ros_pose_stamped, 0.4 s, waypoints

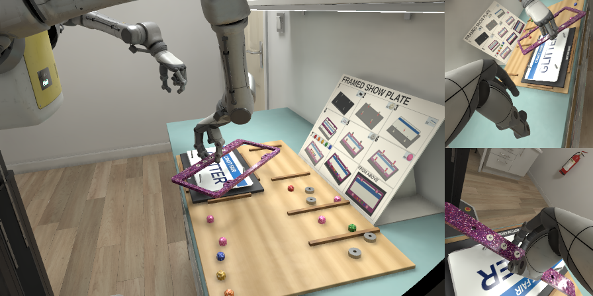R 492 40 91, 1 0 -100, -64 77 0, 24, tips 15 27 134, 26 67 136, 6 68 135, -11 47 60. L 431 387 211, 0 0 -100, -71 71 0, 18, tips 16 -27 122, 17 -75 124, 7 -47 80, -11 -43 72. Base. Camera 364 -862 500, 17 91 -39, 98 -21 -7
right_pose: {position: {x: 0.4922, y: 0.0402, z: 0.0905}, orientation: {x: -0.340, y: 0.940, z: 0.000, w: 0.003}}
right_gripper: {position: 0.0244}
right_thumb: {thumb_x: 0.0147, thumb_y: 0.0268, thumb_z: 0.1343}
right_index: {index_x: 0.0261, index_y: 0.0672, index_z: 0.1357}
right_middle: {middle_x: 0.0062, middle_y: 0.0676, middle_z: 0.1350}
right_ring: {ring_x: -0.0109, ring_y: 0.0469, ring_z: 0.0603}
left_pose: {position: {x: 0.4311, y: 0.3867, z: 0.2110}, orientation: {x: 0.384, y: -0.923, z: -0.002, w: 0.002}}
left_gripper: {position: 0.0181}
left_thumb: {thumb_x: 0.0157, thumb_y: -0.0265, thumb_z: 0.1221}
left_index: {index_x: 0.0174, index_y: -0.0747, index_z: 0.1240}
left_middle: {middle_x: 0.0065, middle_y: -0.0470, middle_z: 0.0803}
left_ring: {ring_x: -0.0107, ring_y: -0.0431, ring_z: 0.0716}
base: {forward: 0.0000, left: 0.0000, turn_left: 0.000}

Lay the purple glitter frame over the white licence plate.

right_pose: {position: {x: 0.4640, y: 0.0697, z: 0.0906}, orientation: {x: -0.560, y: 0.829, z: -0.007, w: 0.005}}
right_gripper: {position: 0.0097}
right_thumb: {thumb_x: 0.0167, thumb_y: 0.0598, thumb_z: 0.1223}
right_index: {index_x: 0.0231, index_y: 0.0501, index_z: 0.1295}
right_middle: {middle_x: 0.0058, middle_y: 0.0547, middle_z: 0.1289}
right_ring: {ring_x: -0.0109, ring_y: 0.0463, ring_z: 0.0604}
left_pose: {position: {x: 0.4311, y: 0.3865, z: 0.2112}, orientation: {x: 0.384, y: -0.923, z: -0.002, w: 0.002}}
left_gripper: {position: 0.0180}
left_thumb: {thumb_x: 0.0154, thumb_y: -0.0267, thumb_z: 0.1220}
left_index: {index_x: 0.0166, index_y: -0.0744, index_z: 0.1235}
left_middle: {middle_x: 0.0065, middle_y: -0.0471, middle_z: 0.0810}
left_ring: {ring_x: -0.0107, ring_y: -0.0431, ring_z: 0.0717}
